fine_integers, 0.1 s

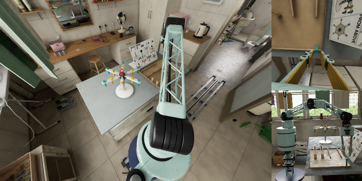R 721 -914 959, -2 -25 -97, 99 -10 0, 34. Base. Camera 39 163 1643, 48 -38 -79, -62 -78 0
72067,-91439,95867,21952,19807,-2774,3383,0,0,0

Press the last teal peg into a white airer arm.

71896,-91495,94718,22123,19793,-2688,3383,1,10,3
